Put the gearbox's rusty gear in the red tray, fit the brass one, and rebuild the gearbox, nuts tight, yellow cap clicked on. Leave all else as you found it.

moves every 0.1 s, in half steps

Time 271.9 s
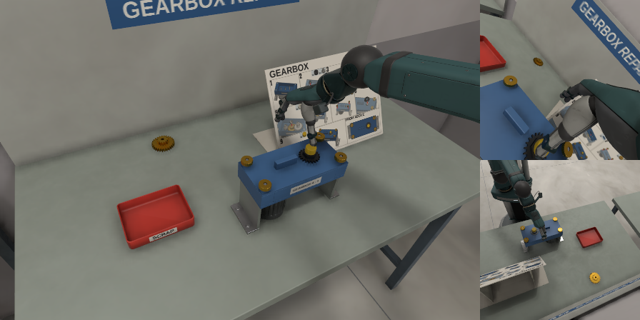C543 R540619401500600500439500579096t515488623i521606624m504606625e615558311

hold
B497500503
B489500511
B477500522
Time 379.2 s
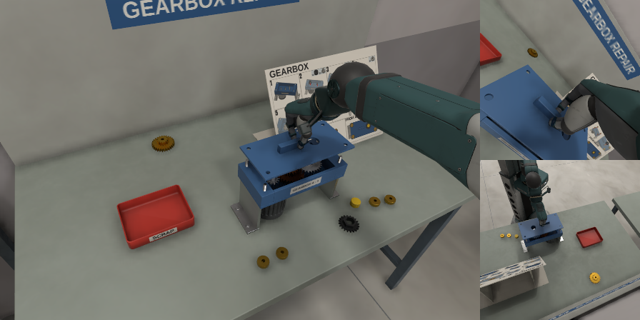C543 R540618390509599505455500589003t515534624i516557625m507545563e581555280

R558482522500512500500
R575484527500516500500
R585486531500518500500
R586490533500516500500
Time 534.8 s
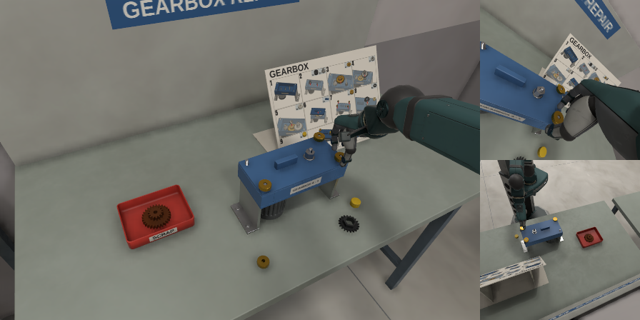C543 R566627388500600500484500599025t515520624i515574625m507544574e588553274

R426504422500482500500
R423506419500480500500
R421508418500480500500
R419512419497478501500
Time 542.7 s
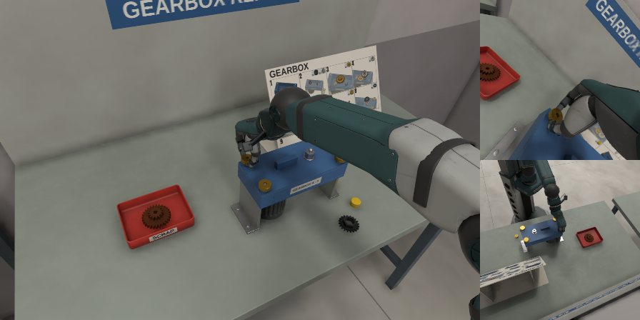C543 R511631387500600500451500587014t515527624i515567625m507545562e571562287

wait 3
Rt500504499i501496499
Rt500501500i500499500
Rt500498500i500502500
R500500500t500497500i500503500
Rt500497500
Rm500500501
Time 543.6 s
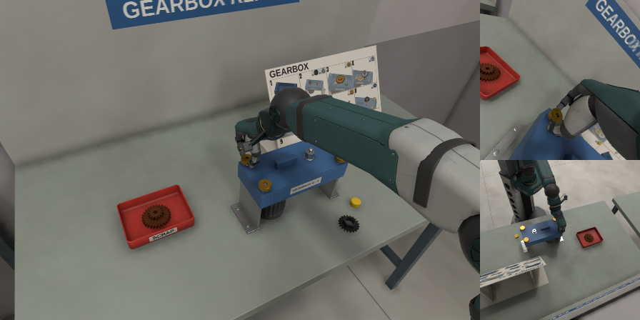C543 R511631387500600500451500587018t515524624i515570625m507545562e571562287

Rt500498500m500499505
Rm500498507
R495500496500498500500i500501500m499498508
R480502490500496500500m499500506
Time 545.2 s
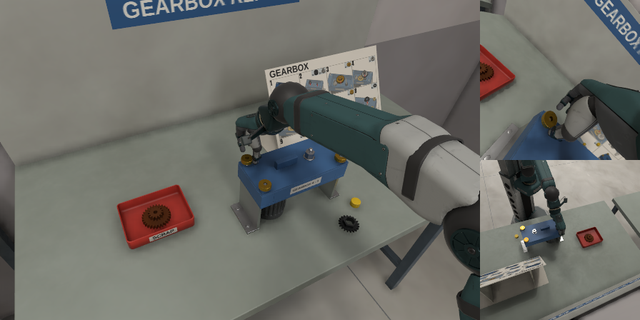C543 R510631390500600499452501587025t508518624i516571625m506543574e569564291

R459498468502492501500t509505500
R496500446t508510499
R534498449t503506500
R543496490500506500500t500501500
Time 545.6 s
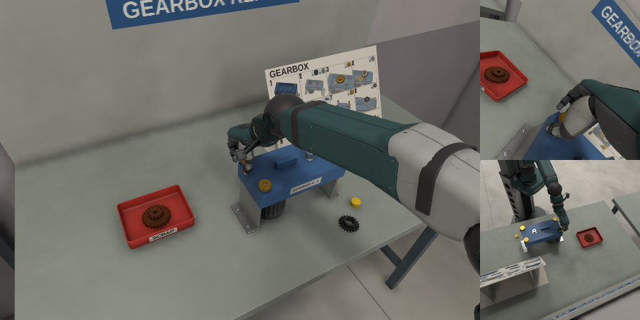C543 R507631382500600500448500585020t517523624i515571625m506543574e571560284

R542502524498510499500t498499500
R553504528498510499500
R549502533498510499500i498493499
R508500555i499489499
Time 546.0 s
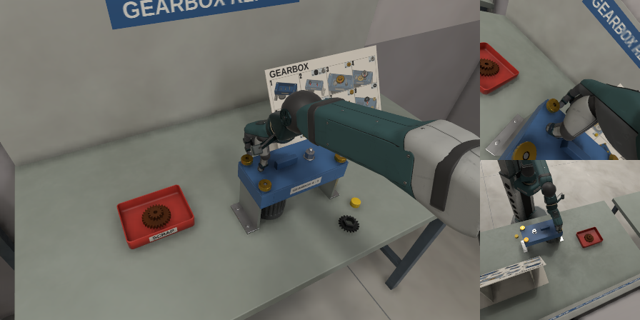C543 R517631386500600500454500589021t515522624i515574625m506543574e573560285

R469502554500500500500i500496499
R460504512500494500500i500499500
R459498474502490501500i500501500
R449498472502490501500
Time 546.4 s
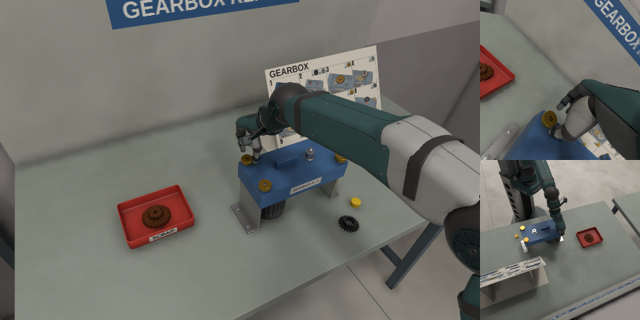C543 R510631390500600500451500587024t508518624i515571625m506543574e569564290

R458500470500492500500t508505500
R496502446t508510500
R535500447t503506500
R544496488500506500500t500501500
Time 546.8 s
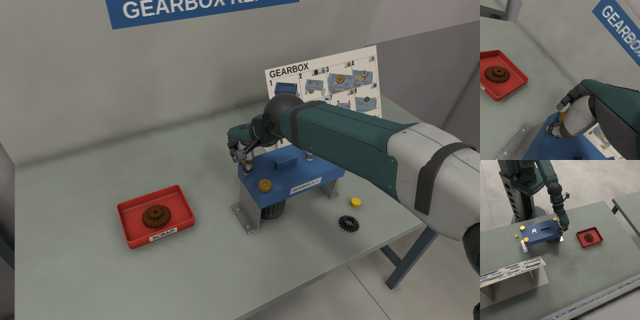C543 R508631381500600501448500585019t517523624i515571625m506543574e571560284

R541502526500510500500
R554502531498512499500t499499500
R551500534498510499500t499499500i498494500
R505500556i499489499
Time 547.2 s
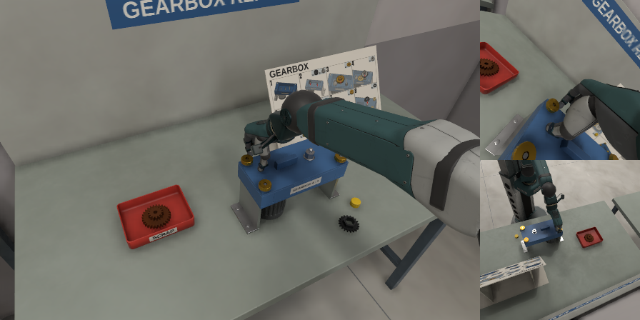C543 R517631386500600500454500589021t516523624i515574625m506543574e573560285

R466504555500500500500i500496500
R459506511500494500500i501500500
R459498472502492501500
R448498470502490501500i500501500
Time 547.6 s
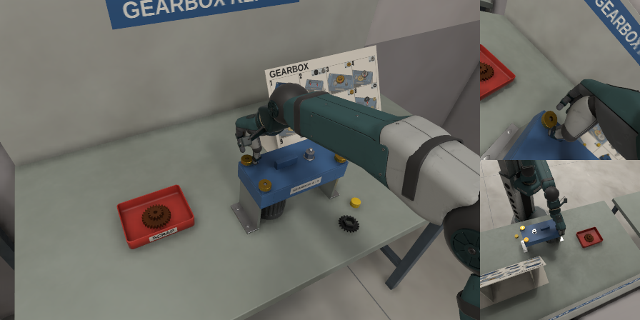C543 R510632390500600500451500587025t508518624i515571625m506543574e569564291

R457500467500492500500t509506500
R497500445t508511500
R536498445t503505500
R544498488500506500500t499501500
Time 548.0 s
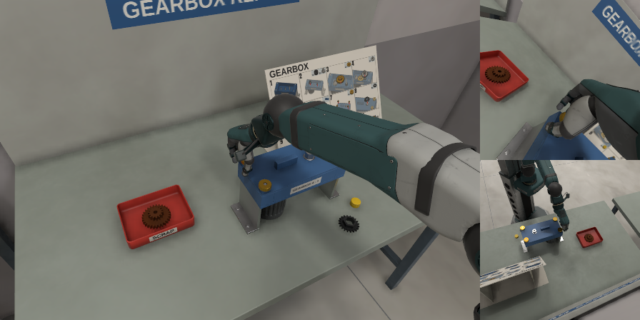C543 R508632380500600500448500585019t517524624i515571625m506543574e571560284

R543502527500510500500t498499500
R554502531500512500500
R552500537498510499500i498495499
R509500558i499488499
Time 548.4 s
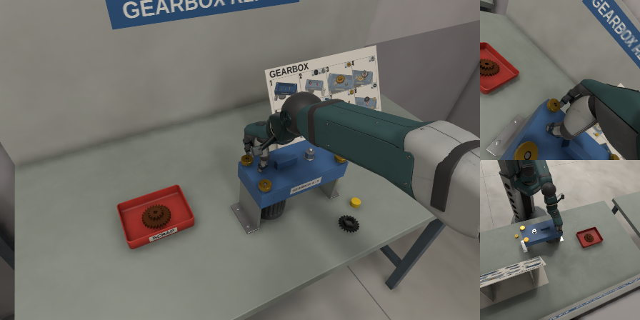C543 R517631386500600500454500589021t515523625i515575626m506543574e573560285

R468502556500500500500i500495500
R459502511500494500500i500499500
R459496472502492501500i500501500
R449496472502490501500
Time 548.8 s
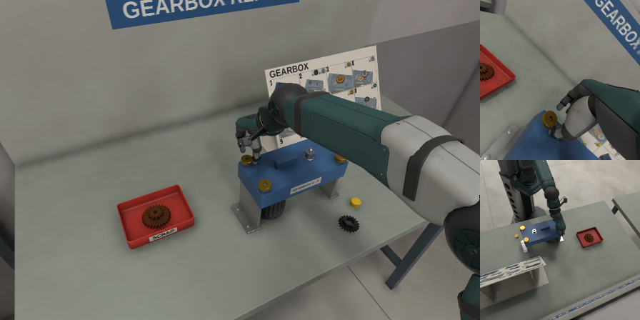C543 R510632390500600500451500587024t508518624i515571625m506543574e569564290

R457500469500492500500t508505500
R498502447t508510499
R535498447t503505499
R544496488500506500500t500501500
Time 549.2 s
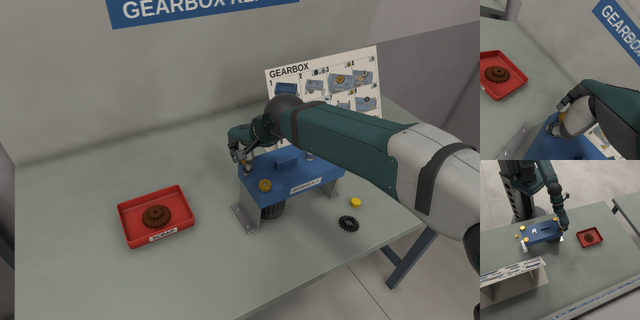C543 R507632382500600500448500586019t517523624i515571625m506543574e571560284

R543504527500510500500t498499500
R553506533498512499500
R552502537498510499500i498494499
R508502555i499489499
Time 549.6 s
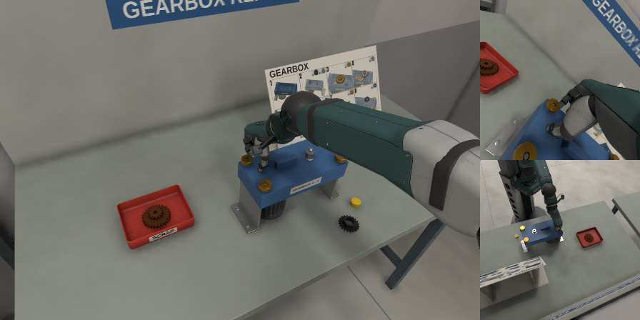C543 R517632386500600500454500589021t515523624i515574626m506543574e573560286

R467504553500500500500i500496499
R458504513500494500500i500499500
R459496474502490501500i500501500
R448496470502490501500
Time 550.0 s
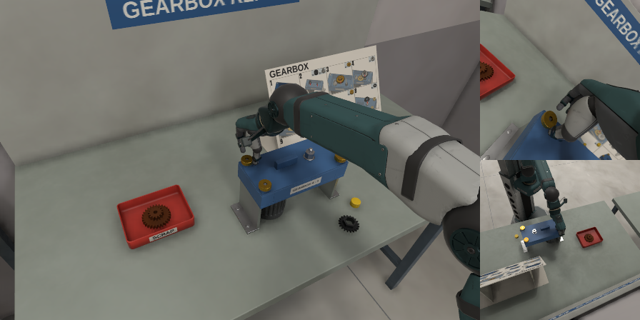C543 R510632390500600500451500587024t508518624i515570625m506543574e569564291

R449498483500492500500t509505500
R469500496t509511500
Rt504507500
R501498498t500501500
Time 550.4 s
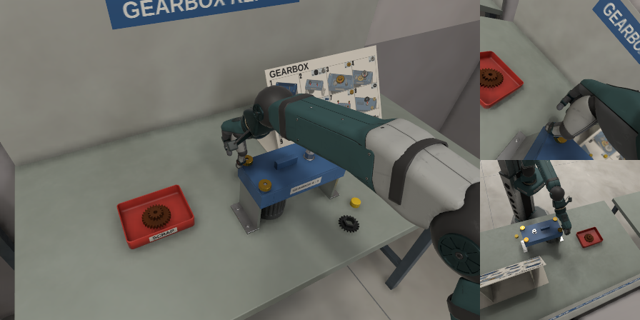C543 R503632388500600500448500585019t517524624i515571625m506543574e566565291

Rt498499500
R509500484
R529500451
R541498448500502500500
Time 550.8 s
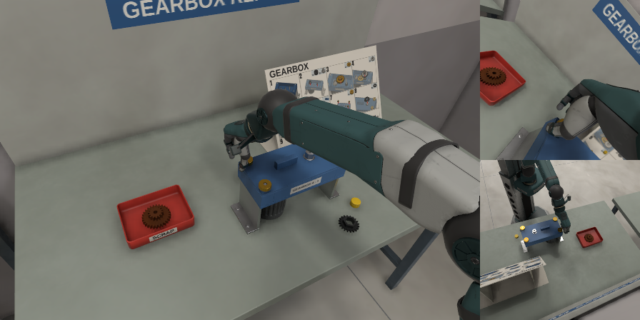C543 R506632384500600500448500585019t516523624i515571625m506543574e569562287

R542498492500506500500
R542502528500508500500
R554502531498510499500
R551500534498510499500
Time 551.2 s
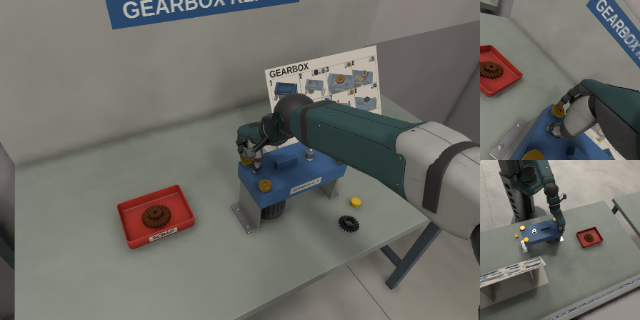C543 R512632384500600501451499587023t516523624i516579626m506543574e573560285

R505500556i499490499
R466502555500500500500i500497500
R459504511500494500500
R459498472502492501500
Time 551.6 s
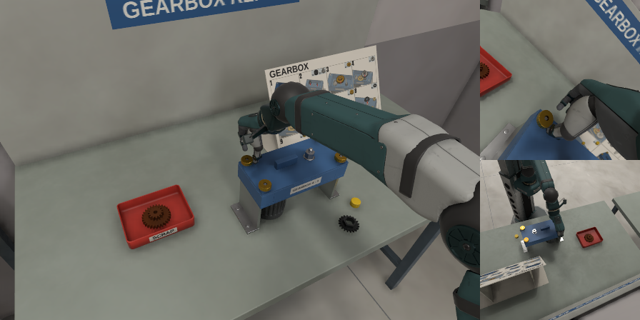C543 R512632392500600499453501588021t511521624i515571625m506543574e569564291

R449498470502490501500
R457498467500492500500t509505500
R499500445t508511499
R535498447t503506500
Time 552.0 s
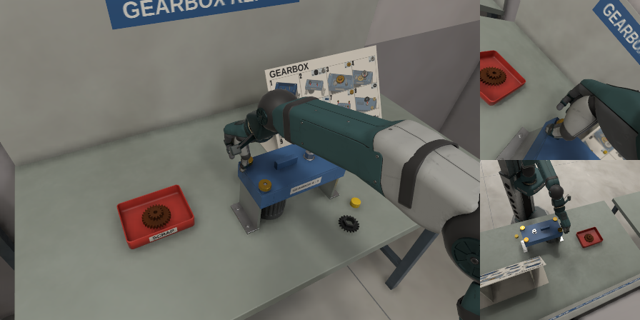C543 R506632384500600500448500585020t516522624i515571625m506543574e569562287

R544496488500506500500t500501500
R543502527500510500500t498499500
R554504531500512500500i498499500
R552502537498510499500t499499500i498495499
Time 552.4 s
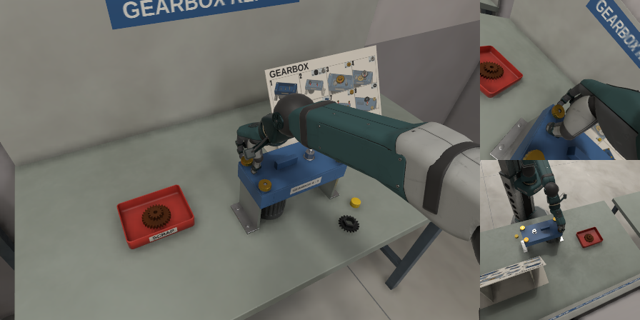C543 R512632384500600501451499587023t516523624i516579626m506543574e573559284

R509500558i499489499
R468502556500500500500i500496499
R459504511500494500500i500499500
R459498472502490501500i500501500
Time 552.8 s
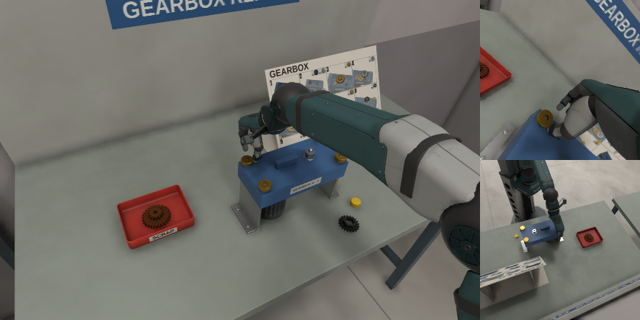C543 R512632392500600500453501588021t511521624i515570625m506543574e569564291

R449498470502490501500
R457500467500492500500t508504500
R498502447t508510500
R535498447
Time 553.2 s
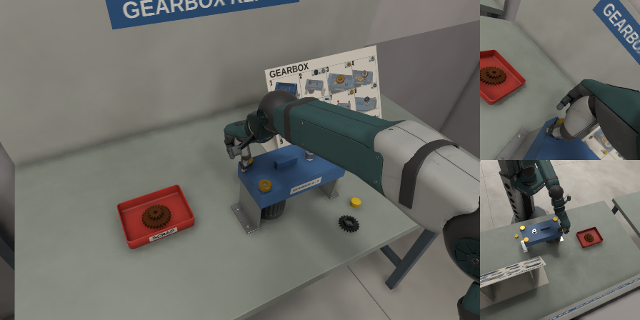C543 R506633384501600500448500585021t516521624i515571625m506543574e569562287

R543496490500506500500t500501500
R541502526498510499500
R554504531498512499500t498499500
R551502534500510500500i498493499
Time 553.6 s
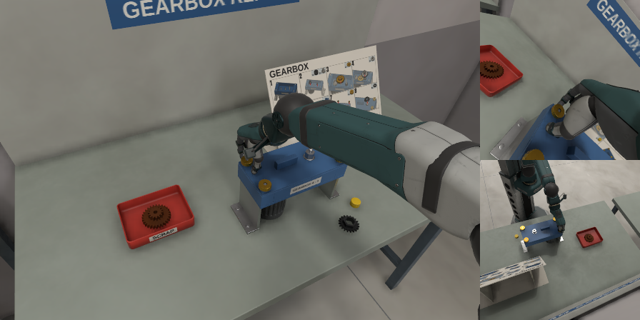C543 R514632385500600500452500588024t516523624i515580626m506543574e573560285

R507500557500506500500i499489499
R468502556500500500500i500496500
R458504513500494500500i501500500
R457496473500492500500
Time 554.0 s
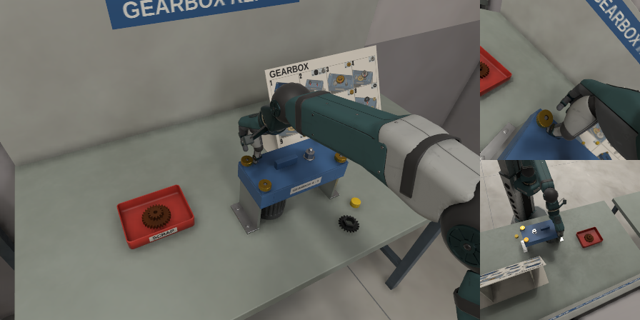C543 R512633392500600500453500588020t511522624i515570625m506543574e569564291

R448496470500490500500i500501500
R457500467502492501500t510505500
R497500445t510511499
R533498447t504506499
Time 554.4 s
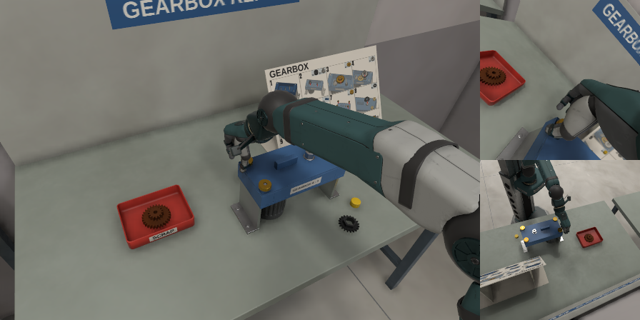C543 R506633384500600500448500585021t516522624i515571625m506543574e569562286

R543498490500506500500t499501500
R543502527498510499500
R554504531498512499500
R550502536498510499500i498494499
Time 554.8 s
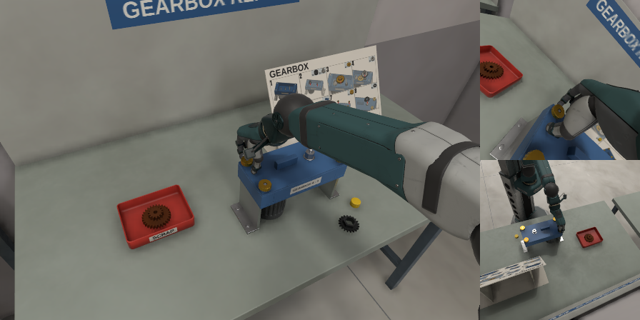C543 R514632385500600500453500588024t516523624i516580626m506543574e573560285

R509500558i499489499
R468502556500500500500i500496500
R459504511500494500500i500499500
R459498472502490501500i500501500
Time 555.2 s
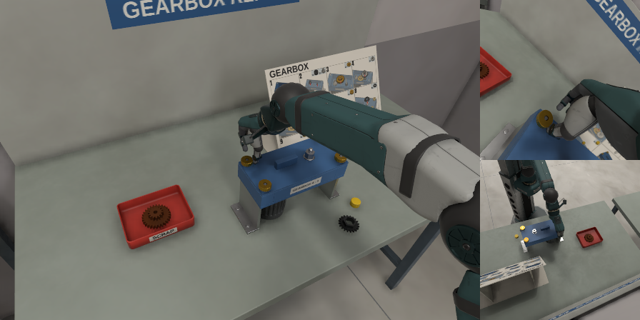C543 R513633393500600499454501589020t514521624i515570625m506543574e569564292

R448496470502490501500
R455498466500492500500t512501501
R491498442t518508501
R530500448t509508500
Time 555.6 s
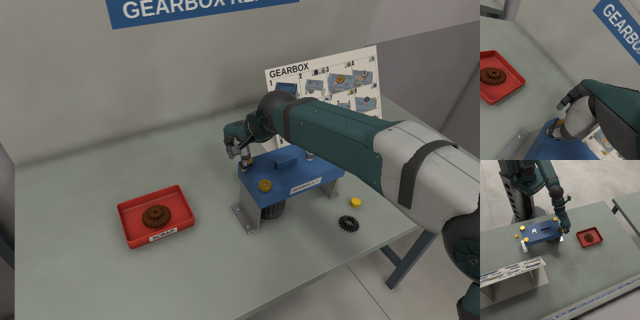C543 R505633384500600500448500585022t516521625i515571625m506543574e569562287

R545496490500506500500t500502500
R544500525498510499500
R555502529498512499500t497499500
R555500536500510500500i498496500
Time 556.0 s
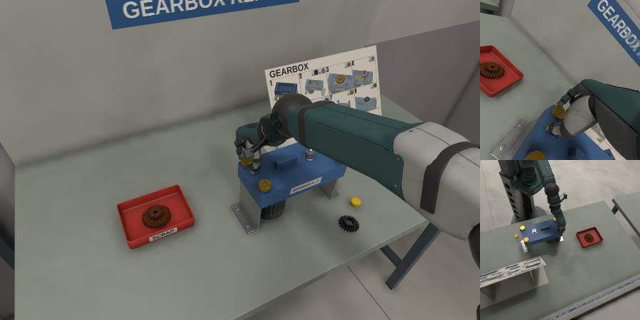C543 R514632384500600500452500588024t516523625i516580626m506543574e572560285

R511500557500506500500i499489499
R469502554500500500500
R459504511500494500500i500499500
R459498472500492500500i500501500
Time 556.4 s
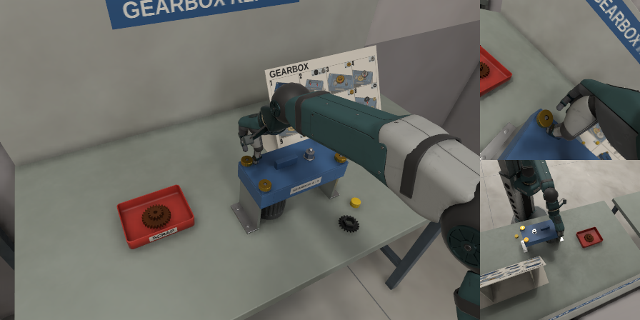C543 R513633393500600500454501589021t514521625i515570625m506543574e569564291

R448498470502490501500t504502500
R453502476502492501500t510504500
R488500476t510510500
R524498478500502500500t504503499i500503500
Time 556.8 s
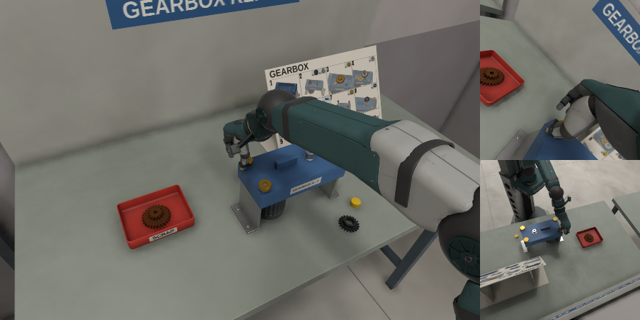C543 R505632386500600500448500585021t516522625i515571625m506543574e568563289

R539498495500506500500t500498500
R530502510498506499500t498497500
R516502509498504499500
hold
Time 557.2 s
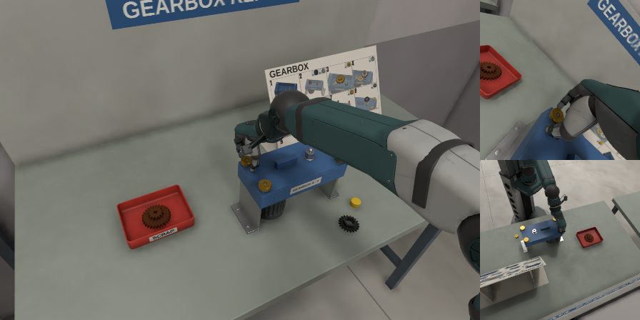C543 R511632386500600500451500587024t516520624i515574625m506543574e570562287

hold
hold
R499482502
R502462501
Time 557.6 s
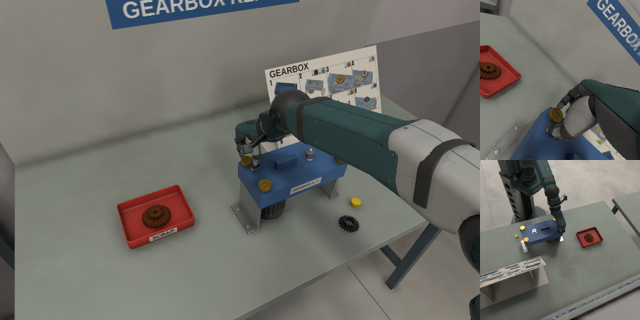C543 R511631386500600500451500587024t516520624i515574625m506543574e571561287

R515452495499504502500
R535452493498510504500
R563464489498518506500
R587478484497524507500
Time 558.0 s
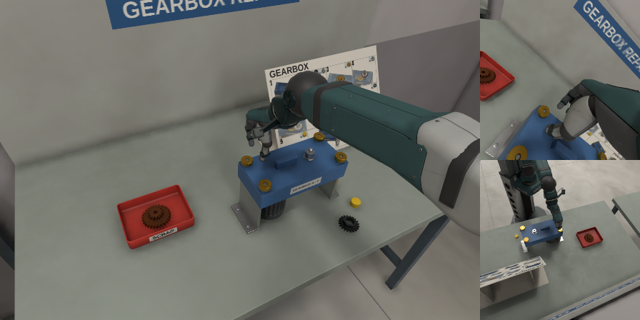C543 R518622385497600499458500591024t516520624i515574625m506543574e575558282

R600494479499528508500
R605504476499530508500
R606514479496530509500
R605522481496530509500
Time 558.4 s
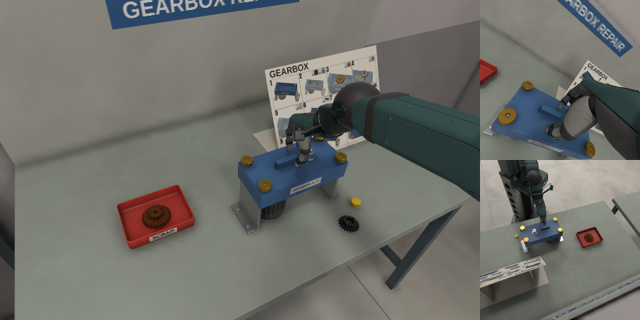C543 R540622380490599499479499598024t516520624i515574625m506543574e584553271

R604528478499532508500
R604532478499532508500
R604538478499532508500
R599546480499530508500
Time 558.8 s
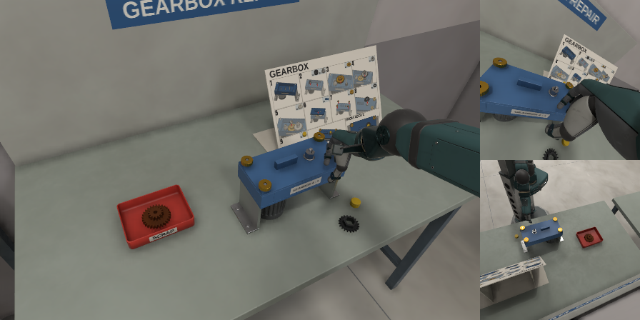C543 R561629375482598502503499600024t516520624i515574625m506543574e589550263

R590558481500528506500
R580570485500526506500
R563582489498520504500
R547588491499514502500
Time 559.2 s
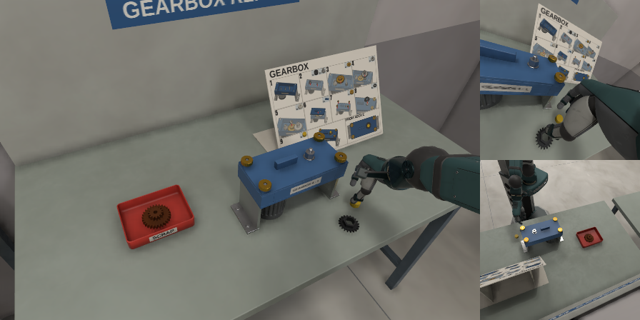C543 R575641372478597505520500598024t516520624i515574625m506543574e591550263

R528576496
R515554500500504500500
R506528500
hold
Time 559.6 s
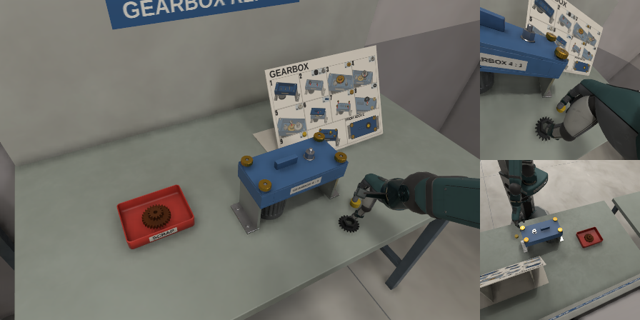C543 R580656371477597506525500597024t516520624i515574625m506543574e591552269

hold
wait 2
Rt500496501i500505501
Rt499487502i499515502
Rt500477501i500525500
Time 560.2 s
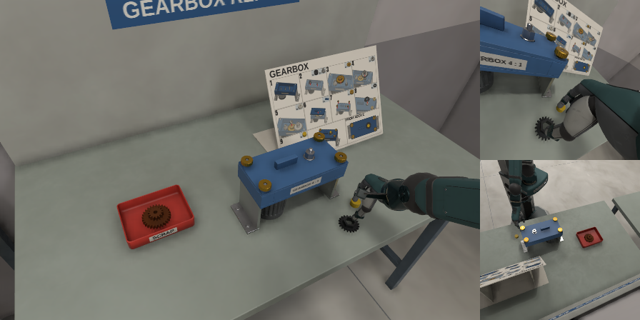C543 R580656371477597506525500597033t515514626i515581627m506543574e591552269

Rt500474498i500524497
Rt500481497
hold
hold
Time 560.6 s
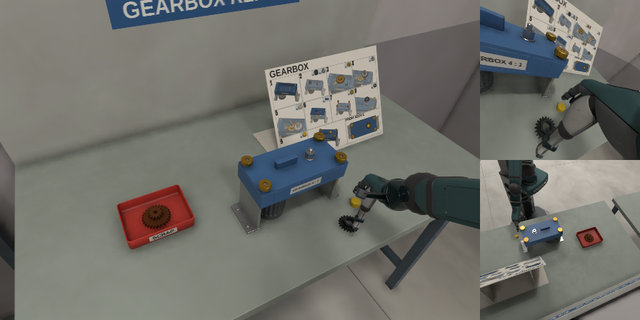C543 R580656371477597506525500597069t515490624i515604624m506543574e591552269

hold
R500510500t500505501i500495501
R500518500t500515501i500488501
R500522500t500516499i500488501
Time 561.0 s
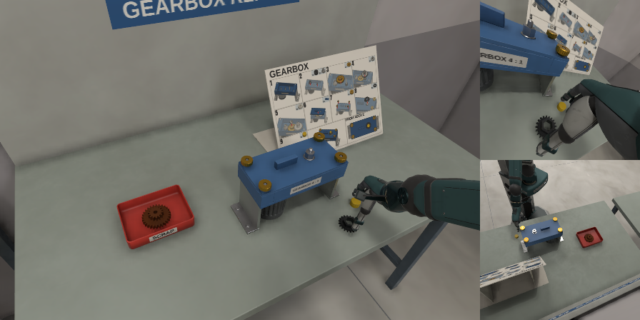C543 R580658371477597506525500597061t515494624i515598626m506543574e591552271

R502522501t500513495i500492498
R502524501t500511488i500491489
R500524500t501511485i501488483
R500522500t500504491i501490485
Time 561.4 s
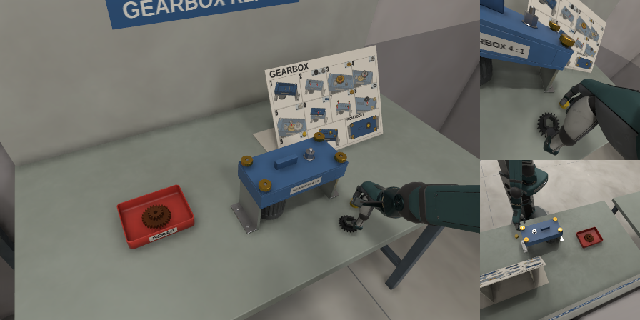C543 R580662371478597506525500597037t515511616i515583619m506543574e591553274

R500522500t500504493i500498492
R500524500t500500499i500502501
R500522500t500504498i500498500m500500498
R500514500t499500500i500499499m499500500
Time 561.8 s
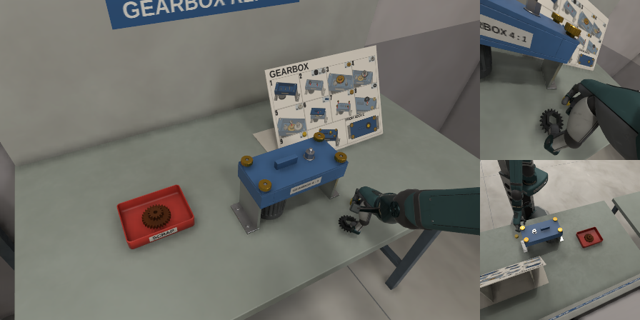C543 R580668371478597506525500597030t516516608i516578609m506543574e591554278

Rt500502500i501497498m500500499
Rt500500499i500500499m500500501
R501500498
R500502500
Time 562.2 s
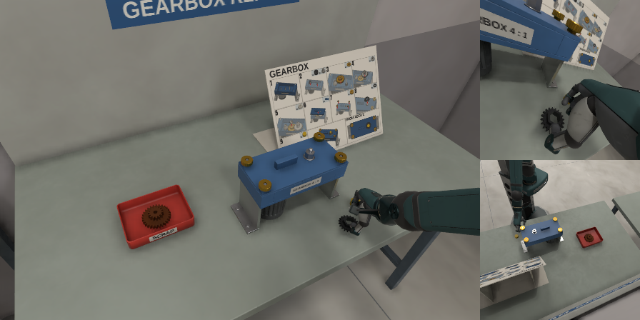C543 R580668371478597506525500597028t516517607i516577607m506543574e591554278

R502510501
R502518501
R500522500
R500520500501498498500
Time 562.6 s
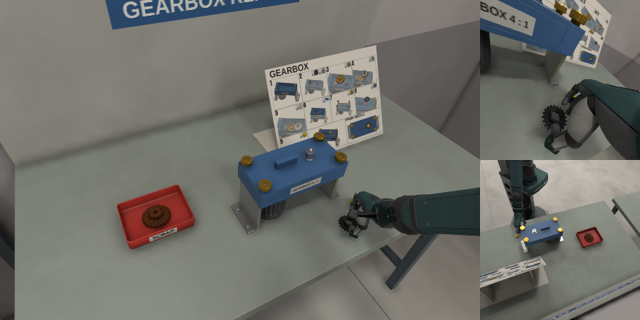C543 R580672371478597506525500597028t516517607i516577607m506543574e591555281

R500514500
R500508500
R500504500
hold
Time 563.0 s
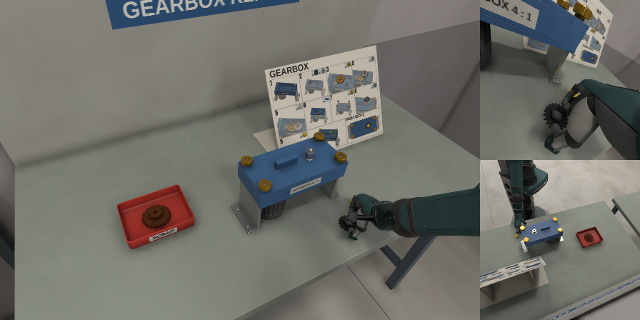C543 R580674371478597506524500597028t516517607i516577607m506543574e591556282

hold
Rt501505500i501495500
hold
Ri501495500
Rt500502500i500495500
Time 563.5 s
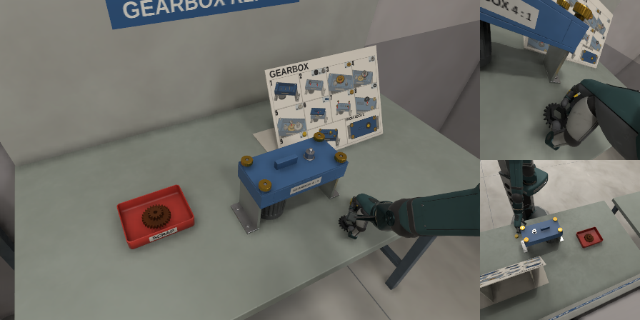C543 R580674371478597506524500597021t517522607i517571607m506543574e591556282

Rt500502500i500495500
Ri500495500
Rt501503500i501495500
Rt500501500i500499500
Rt500501499i500499499m500500499
Rt500503499i500497499m500500497
